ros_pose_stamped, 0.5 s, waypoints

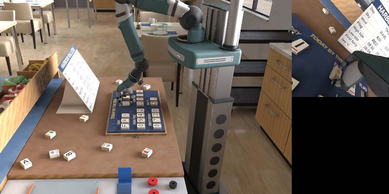R 359 -120 837, -12 -2 -99, 94 -32 -11, 21, tips 15 20 124, 15 70 125, 7 44 67. Base. Camera 635 1239 1540, -25 -86 -44, -96 27 2
pose: {position: {x: 0.3587, y: -0.1202, z: 0.8367}, orientation: {x: -0.812, y: -0.581, z: 0.054, w: 0.028}}
gripper: {position: 0.0214}
thumb: {thumb_x: 0.0154, thumb_y: 0.0204, thumb_z: 0.1244}
index: {index_x: 0.0155, index_y: 0.0696, index_z: 0.1253}
middle: {middle_x: 0.0066, middle_y: 0.0440, middle_z: 0.0669}
base: {forward: 0.0000, left: 0.0000, turn_left: 0.000}

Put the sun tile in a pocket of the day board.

pose: {position: {x: 0.3561, y: -0.1191, z: 0.8307}, orientation: {x: -0.816, y: -0.577, z: 0.025, w: -0.013}}
gripper: {position: 0.0064}
thumb: {thumb_x: 0.0158, thumb_y: 0.0266, thumb_z: 0.1235}
index: {index_x: 0.0155, index_y: 0.0655, index_z: 0.1245}
middle: {middle_x: 0.0066, middle_y: 0.0441, middle_z: 0.0668}
base: {forward: 0.0003, left: 0.0000, turn_left: 0.000}
